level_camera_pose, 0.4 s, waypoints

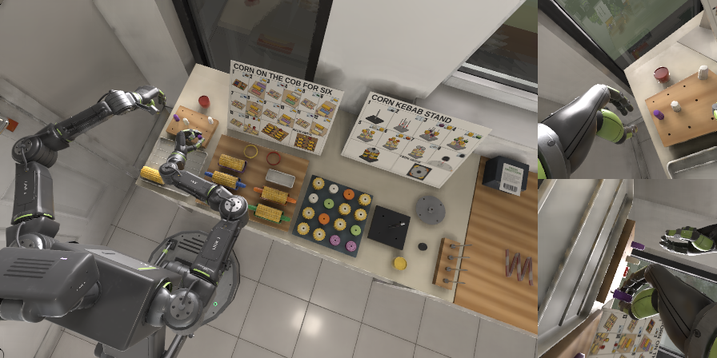R -285 1097 476, 71 45 53, -60 0 80, 11, tips 15 33 124, 24 61 126, 6 57 126, -10 40 64, -22 39 57. L -440 1041 586, 3 100 0, -31 1 -95, 26, tips 14 -26 125, 24 -68 125, 6 -67 125, -10 -40 66, -21 -39 60. Base. Camera 1159, 0 96 26, 100 0 0
R429774369571545553440500580011t500500500i500500500m500500500r500500500l500500500 L390760396503600500469501405026t500500500i500500500m500500500r500500500l500500500 B500500500

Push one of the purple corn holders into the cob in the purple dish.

R430760368571548552441499581000t501509498i499494498m500497498r500500495l501501497 L390760396503600501469501405026m500500499
